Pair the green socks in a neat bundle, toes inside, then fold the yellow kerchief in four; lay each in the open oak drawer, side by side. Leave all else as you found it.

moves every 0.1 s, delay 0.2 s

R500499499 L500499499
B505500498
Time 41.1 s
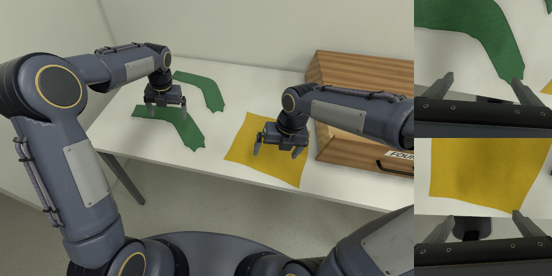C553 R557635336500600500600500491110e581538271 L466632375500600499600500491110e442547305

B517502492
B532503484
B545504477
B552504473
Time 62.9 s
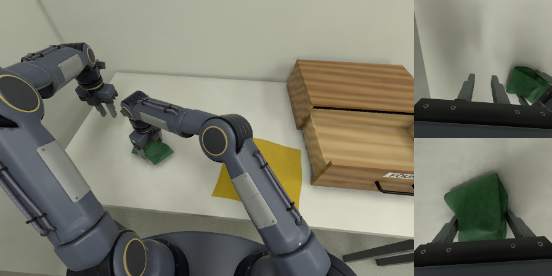C553 R448660357497600503549499587082e513583313 L411633376500600500600500490031e424551302

R501501497499500501490
R501501498500500500490
R501502499500500500490
R500501498499500500490
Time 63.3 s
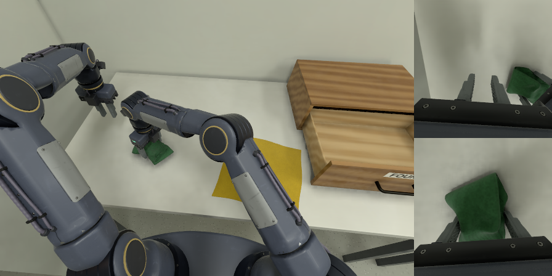C553 R448660357497600502549499587077e514583313 L411633376500600500600500490031e424551302

R500501498499500501490
R500501498499500501490
R501502498499500500490
R500501497499499500490
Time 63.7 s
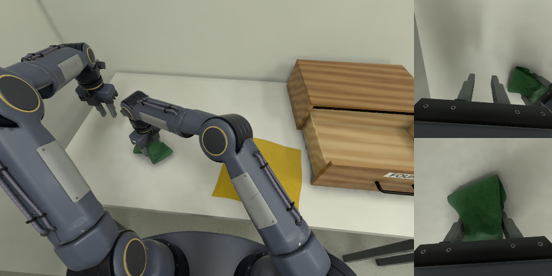C553 R448660358497600503549499587056e513583313 L411633376500600500600500490031e424551302

R500500497499499500490
R500493497500500501490
R501483498500500501490
R501474498500500500490
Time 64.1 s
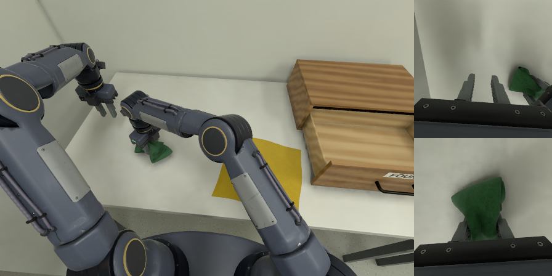C553 R448659357497600502549499587036e513583312 L411633376500600500600500490031e424551301

R502471498499500500490
R506467498500500500490
R513463498500500500490
R517464497500500500490
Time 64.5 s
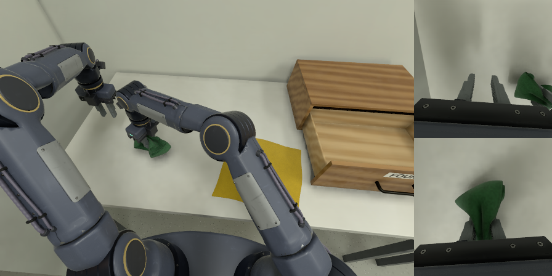C553 R449647357497600502549500587020e515578311 L411633376500600500600500490031e424551301

R518470498500500500491
R513482498500500500491
R506493498500500500492
R502499498500500500492
